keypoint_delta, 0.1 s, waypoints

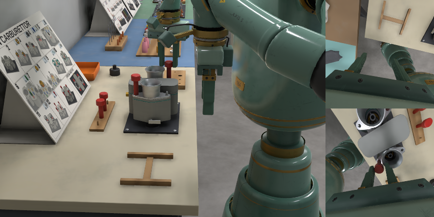R 15 377 1194, 0 100 0, -95 0 31, 29. L 90 335 802, 0 100 0, 6 0 100, 72. Base. Camera 529, 0 40 92, 100 1 0

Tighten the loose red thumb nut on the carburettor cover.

R501499499487501505511501498 L500500501500500500500500500 B500500500
